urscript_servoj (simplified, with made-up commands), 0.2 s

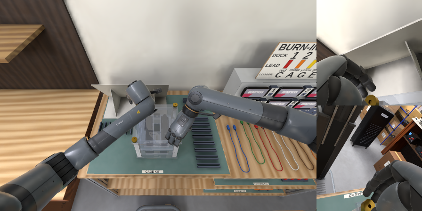R joints 44 55 -61 112 101 -74 -79, 403 -97 226, 0 0 -100, -70 72 0, 27, tips 17 25 123, 26 69 124, 6 68 125, -15 69 121. L joints 28 20 -44 91 -1 -86 75, 606 97 230, 0 -2 -100, -90 -43 1, 27, tips 16 -25 124, 25 -69 125, 6 -68 124, -15 -69 121. Torso joints 927. Base. Head -1 52. Camera 126 -1 815, 62 -1 -78, -1 -100 0
right: servoj([0.7729, 0.9616, -1.0714, 1.9537, 1.7619, -1.2988, -1.3778])
right: rq_move(184)
right: set_thumb([0.017, 0.025, 0.123])
right: set_index([0.026, 0.069, 0.124])
right: set_middle([0.006, 0.068, 0.125])
right: set_ring([-0.015, 0.069, 0.121])
left: servoj([0.4936, 0.3441, -0.7702, 1.5909, -0.0240, -1.4980, 1.3116])
left: rq_move(184)
left: set_thumb([0.016, -0.025, 0.124])
left: set_index([0.025, -0.069, 0.125])
left: set_middle([0.006, -0.068, 0.124])
left: set_ring([-0.015, -0.069, 0.121])
set_torso([0.927])
set_base([0.000, 0.000, 0.0000])
set_head([-0.0111, 0.9001])

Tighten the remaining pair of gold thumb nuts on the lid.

right: servoj([0.8633, 0.8500, -1.1274, 1.8561, 1.7843, -1.5145, -1.6476])
right: rq_move(206)
right: set_thumb([0.017, 0.029, 0.123])
right: set_index([0.026, 0.065, 0.124])
right: set_middle([0.006, 0.063, 0.125])
right: set_ring([-0.015, 0.064, 0.121])
left: servoj([0.5476, 0.2109, -0.7507, 1.4404, -0.1245, -1.7007, 1.5839])
left: rq_move(215)
left: set_thumb([0.016, -0.032, 0.124])
left: set_index([0.024, -0.063, 0.125])
left: set_middle([0.006, -0.063, 0.124])
left: set_ring([-0.014, -0.063, 0.121])
set_torso([0.929])
set_base([0.000, 0.000, -0.0001])
